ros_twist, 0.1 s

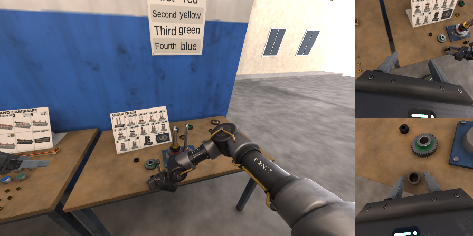R 570 36 814, 62 35 -70, 50 -87 0, 51. L 509 412 1116, 59 -26 -77, -40 -92 0, 80. Base. Head -11 30. Camera 139 -18 1448, 85 -17 -50, -20 -98 0

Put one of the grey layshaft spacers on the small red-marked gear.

right_twist: {linear: {x: 0.000, y: 0.001, z: -0.004}, angular: {x: 0.00, y: 0.00, z: 0.00}}
right_gripper: {position: 0.011}
left_twist: {linear: {x: 0.000, y: 0.000, z: 0.000}, angular: {x: 0.00, y: 0.00, z: 0.00}}
left_gripper: {position: 0.080}
cmd_vel: {linear: {x: 0.000, y: 0.000}, angular: {z: 0.00}}
head: {pan: 0.00, tilt: 0.00}
